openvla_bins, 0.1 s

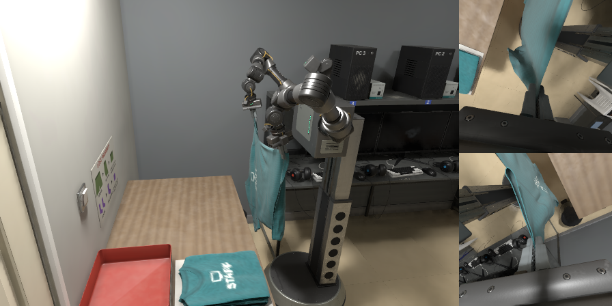R 156 -207 1861, 22 88 41, -96 11 27, 3. L 258 15 1427, 29 86 42, 87 -41 26, 3. Base. Camera 1025, 2 -92 -39

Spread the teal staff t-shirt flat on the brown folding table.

128 136 131 128 128 128 0 128 136 131 128 128 128 0 128 128 128
